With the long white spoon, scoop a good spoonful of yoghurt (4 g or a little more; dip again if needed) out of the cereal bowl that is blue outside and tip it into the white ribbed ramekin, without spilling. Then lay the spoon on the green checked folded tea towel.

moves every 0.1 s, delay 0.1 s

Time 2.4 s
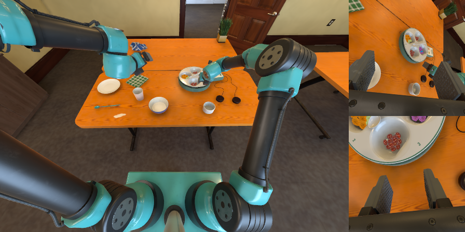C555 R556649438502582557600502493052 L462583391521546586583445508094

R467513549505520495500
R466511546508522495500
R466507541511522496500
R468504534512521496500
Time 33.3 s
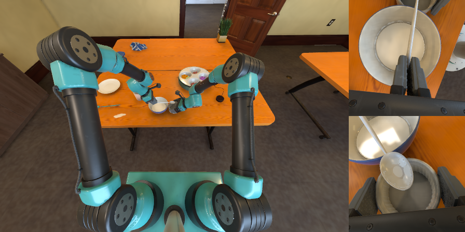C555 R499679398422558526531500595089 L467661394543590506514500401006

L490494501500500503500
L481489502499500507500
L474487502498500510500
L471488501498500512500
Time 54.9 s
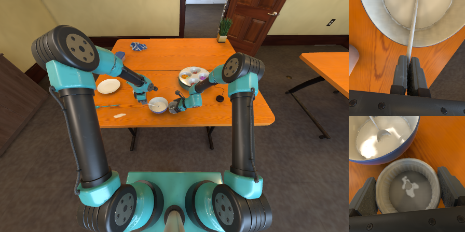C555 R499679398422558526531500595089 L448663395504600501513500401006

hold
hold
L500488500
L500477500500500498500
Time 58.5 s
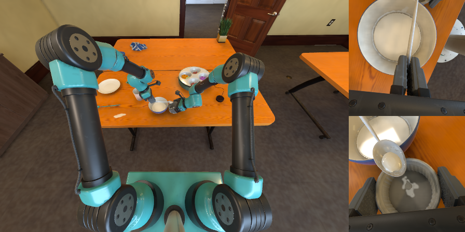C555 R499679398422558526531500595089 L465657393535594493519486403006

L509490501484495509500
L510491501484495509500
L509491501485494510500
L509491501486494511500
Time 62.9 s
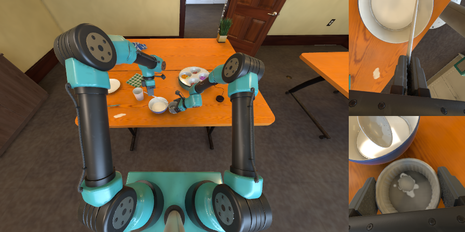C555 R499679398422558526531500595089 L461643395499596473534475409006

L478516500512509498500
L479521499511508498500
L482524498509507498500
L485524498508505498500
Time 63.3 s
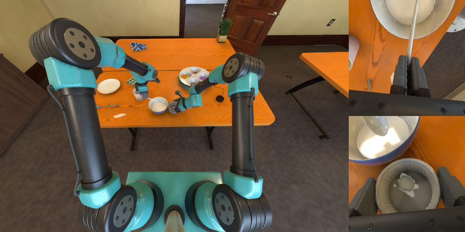C555 R499679398422558526531500595089 L451650395500600492519492402006

L492521499506503498500
L497518499504502498500
L501516500
L502513500500500499500
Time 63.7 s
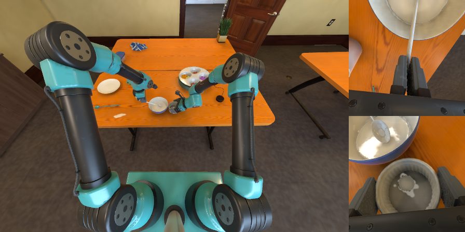C555 R499679398422558526531500595089 L447659394503600500513500401006

L503509500500500499500
L502505500
L501502500
hold
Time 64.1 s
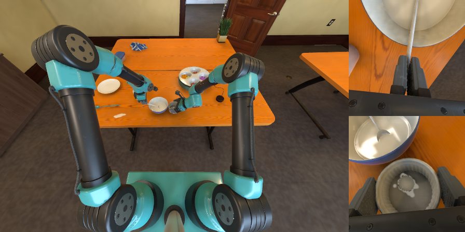C555 R499679398422558526531500595089 L448663395504600501513500401006

hold
hold
hold
hold
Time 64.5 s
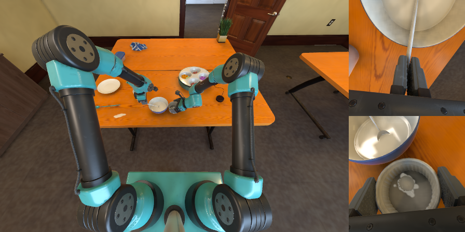C555 R499679398422558526531500595089 L448663395504600501513500401006

hold
hold
hold
hold
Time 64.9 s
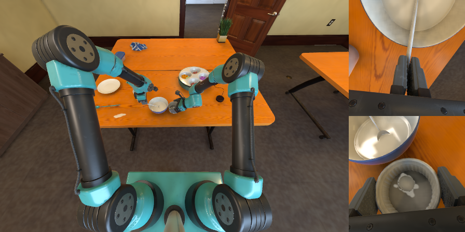C555 R499679398422558526531500595089 L448663395504600501513500401006

hold
hold
L500488500500500498500
L499478500500500496500
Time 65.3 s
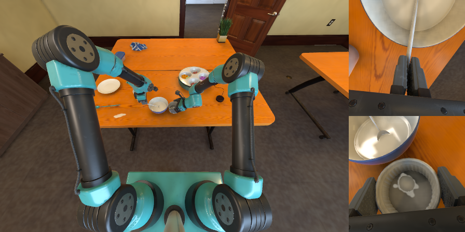C555 R499679398422558526531500595089 L448663395504600501513500401006

L496481500501500491500
L495491500502500484500
L499499499503499481500
L505503499503499481500
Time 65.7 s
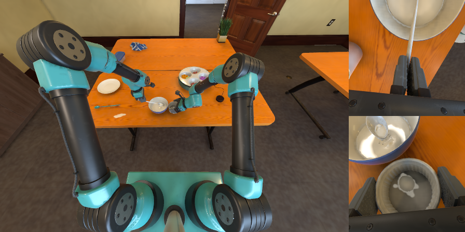C555 R499679398422558526531500595089 L447657394518598502513500401006

L513509500502500482500
L519511500502500484500
L524508500501500489500
L525504500
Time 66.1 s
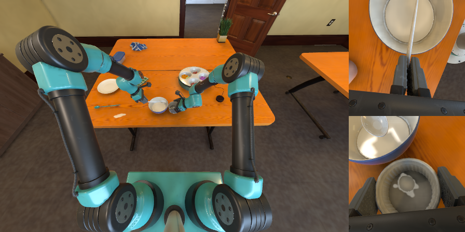C555 R499679398422558526532500595089 L452660394542590506514500401006

L526502500
L525501500500500501500
L520500499500500503500
L514499500500500504500
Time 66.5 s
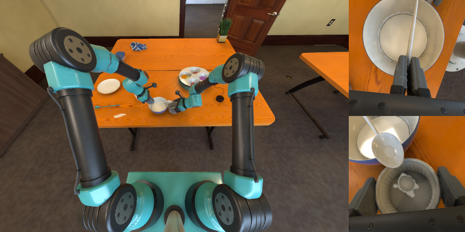C555 R499679398422558526531500595089 L463661394546589506514500401006

L507499500
L502500500500500501500
hold
hold
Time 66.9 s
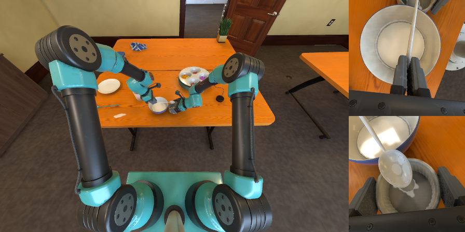C555 R499679398422558526531500595089 L467661394542590506514500401006

L496498501500500501500
L491495501499500503500
L483491501499500506500
L476489502499500508500
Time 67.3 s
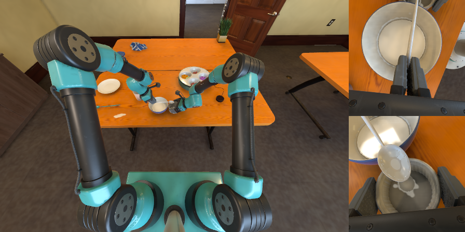C555 R499679398422558526531500595089 L465660394540591506514500401006

L473489502499500510500
L474492501498500512500
L478497499498501514500
L481502499498501516500
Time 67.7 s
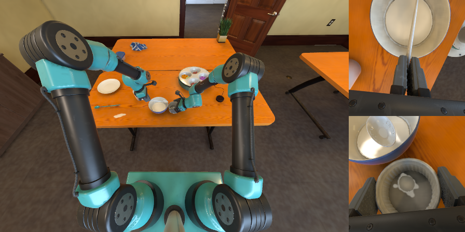C555 R499679398422558526531500595089 L454655395527596504514500401006

L486505499498500515500
L490507499499500512500
L495509499499500508500
L499511499
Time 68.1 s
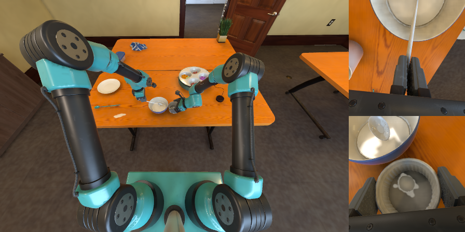C555 R499679398422558526531500595089 L447657395507600501513500401006

L502513500
L503512500
L503509500
L502505500501500499500
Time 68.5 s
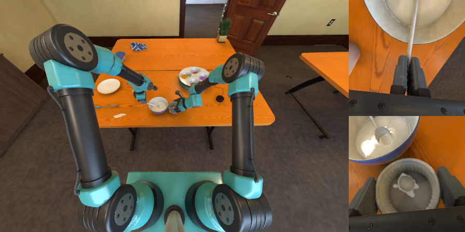C555 R499679398422558526531500595089 L448662395504600500513500401006

hold
hold
L500500500
hold
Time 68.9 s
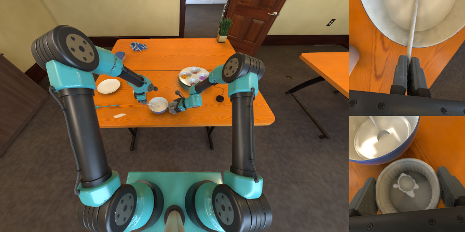C555 R499679398422558526531500595089 L448663395505600501513501401006

L500498500
L500488500
L500479500500500499500
L496482500501500492500
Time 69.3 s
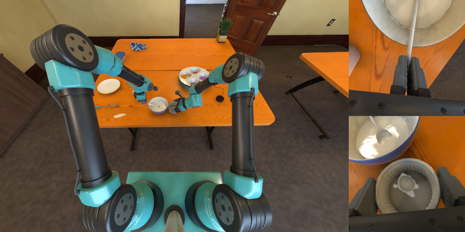C555 R499679398422558526531500595089 L448661395505600501513501401006

L493492499502500484500
L492500499502500481500
L493504499502500481500
L495509500502500480500
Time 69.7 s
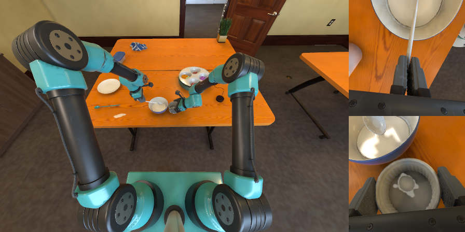C555 R499679398422558526531500595089 L446657394523597504513500401006

L497511500502500481500
L498507500502500488500
L499502500
hold
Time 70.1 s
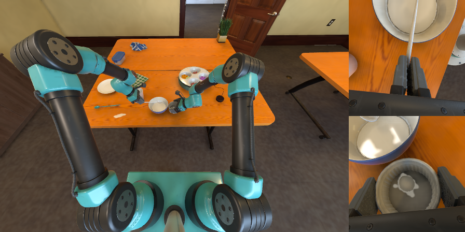C555 R499679398422558526531500595089 L444661394546589507513500401006

hold
L500500500499500503500
L500499500499500506500
L500497500498500510500
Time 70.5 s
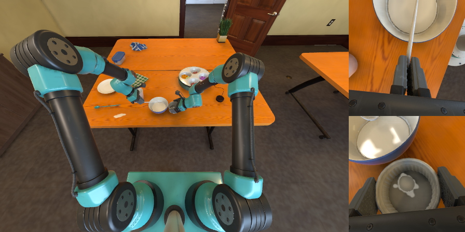C555 R499679398422558526531500595089 L444661394545589506513500401006

L501495499498500515500
L503495500498500518500
L503495501498500518500
L504497501498500517500
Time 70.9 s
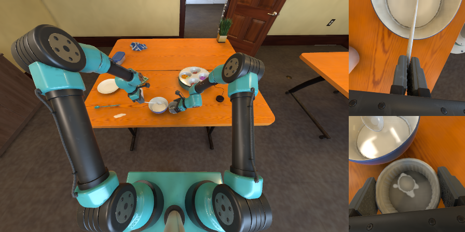C555 R499679398422558526531500595089 L444659394526596503513500401006

L505499500498500515500
L505503501499500510500
L504507501500500505500
L504510500
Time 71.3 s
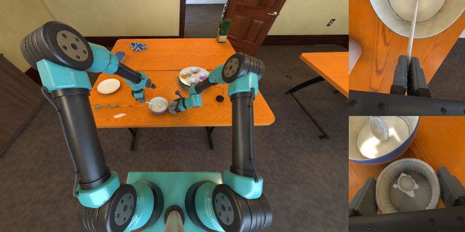C555 R499679398422558526531500595089 L446658394506600501513500401006

L504511500
L503509500
L502506500
hold
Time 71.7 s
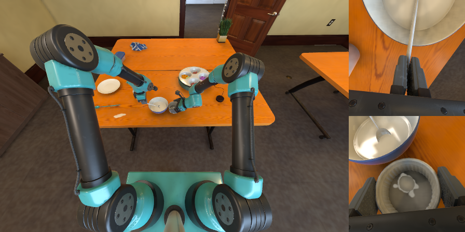C555 R499679398422558526531500595089 L448663395504600501513500401006

L500501500
hold
hold
L500488500
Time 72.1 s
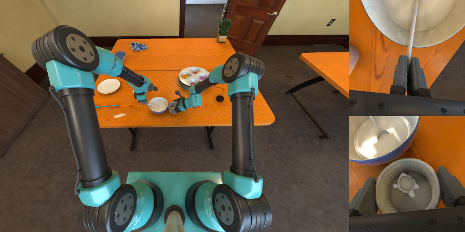C555 R499679398422558526531500595089 L448663395505600501513500401006

L500477500500500499500
L497475500501500492500
L493481499502500484500
L491486499502500481500
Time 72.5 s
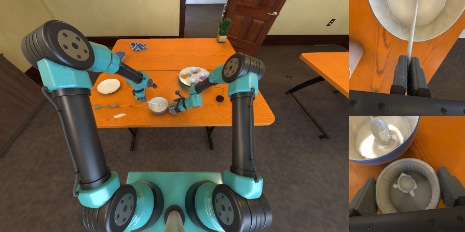C555 R499679398422558526531500595089 L448656394509600502513500401006

L493493499502500481500
L495503500502500480500
L496509500503500481500
L498508500502500488500
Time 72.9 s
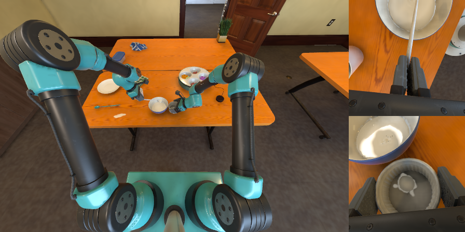C555 R499679398422558526532500595089 L445653394537593505513500401006

hold
hold
L500500500
hold
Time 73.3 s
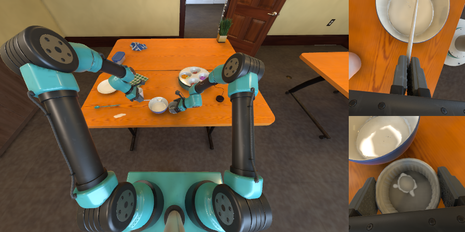C555 R499679398422558526531500595089 L444655394546588507513500401006

hold
hold
hold
hold
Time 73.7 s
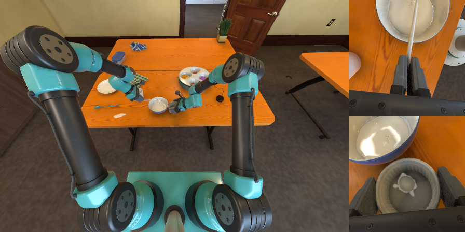C555 R499679398422558526531500595089 L444655394546588506513500401006

hold
hold
hold
L503501500
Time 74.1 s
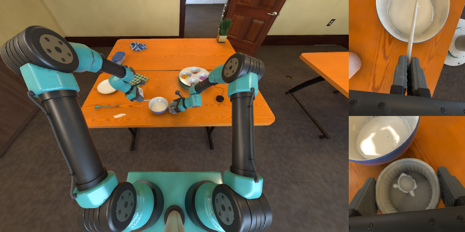C555 R499679398422558526531500595089 L444655394546588506513500401006

L507501500
L514503500500500501500
L520504500500500502500
L523505500
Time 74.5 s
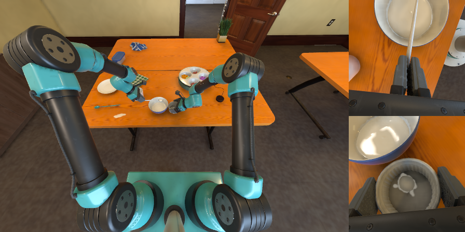C555 R499679398422558526531500595089 L447656394546589506513500401006

L523504500500500502500
L524505500499500502500
L524504500499499502500
L519502500496498504500
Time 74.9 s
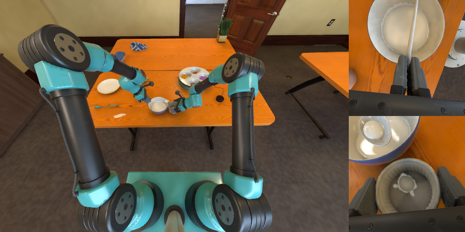C555 R499679398422558526531500595089 L458658394543590506513500401006

L515498499492498505500
L511495499488497507500
L509492498486495508500
L508491499485495509500
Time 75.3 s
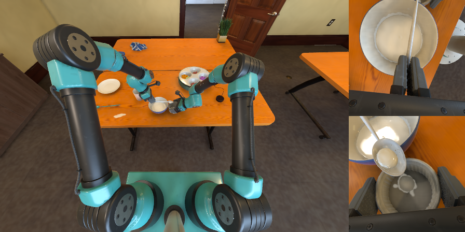C555 R499679398422558526531500595089 L465657394536593497517490402006

L507491500484495509500
L508492501484495509500
L508492501484495509500
L508492501485494510500
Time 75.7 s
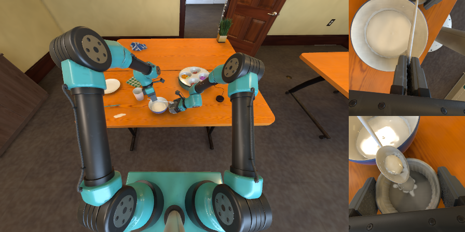C555 R499679398422558526531500595089 L468654394525594478527471408006

L508492500486493510500
L509491500487493511500
L509492500487492512500
L509492500488492512500
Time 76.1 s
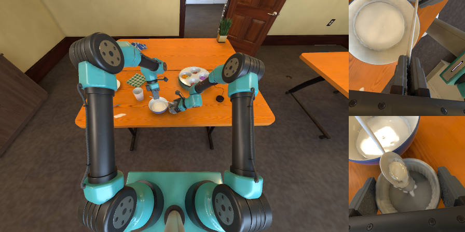C555 R499679398422558526531500595089 L471650394514591460542458420006

L509492501488492512500
L510493502489492512500
L509494502490493511500
L507496501492495507500
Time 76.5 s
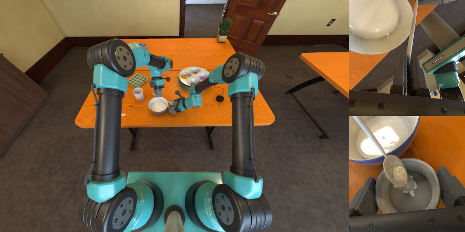C555 R499679398422558526531500595089 L476646394504584446560454434006

L504498501495496504500
L502499501498498502500
hold
hold
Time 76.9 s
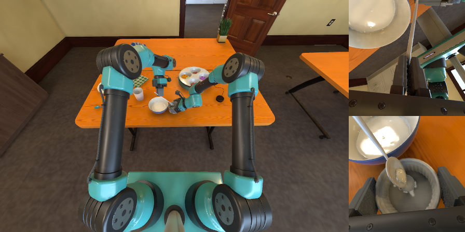C555 R499679398422558526531500595089 L478645394501579439567454441006

hold
hold
hold
hold
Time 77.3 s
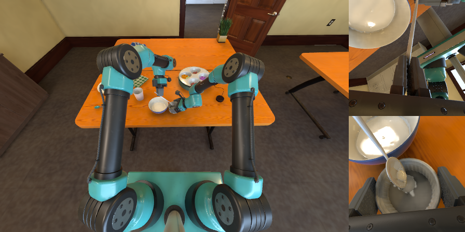C555 R499679398422558526531500595089 L478645395501579439567454441006

hold
hold
hold
hold
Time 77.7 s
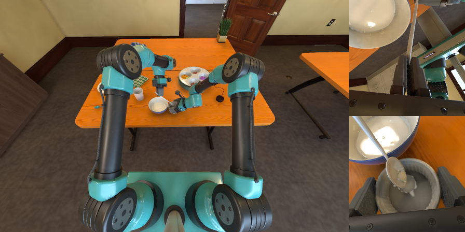C555 R499679398422558526531500595089 L478645395501579439567454441006

hold
hold
hold
hold
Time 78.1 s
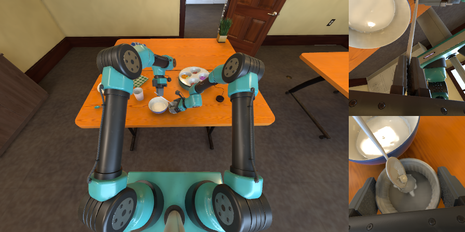C555 R499679398422558526531500595089 L478645395501579439567454441006

hold
hold
hold
hold
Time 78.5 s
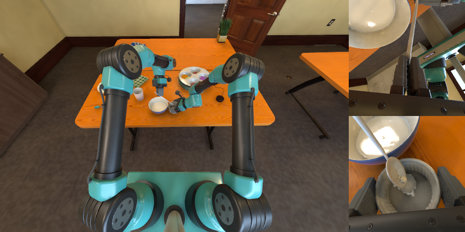C555 R499679398422558526531500595089 L478645395501579439567454441006

hold
hold
hold
L498499500501501500500
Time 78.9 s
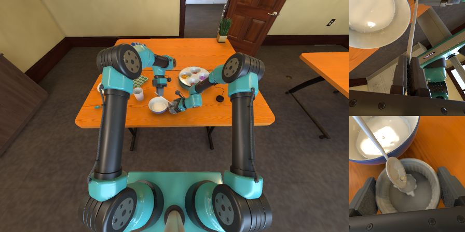C555 R499679398422558526531500595089 L478645395501579439567454441006

L496497500503503498500
L492494499506506496500
L489492499509509494500
L486492500511511494500
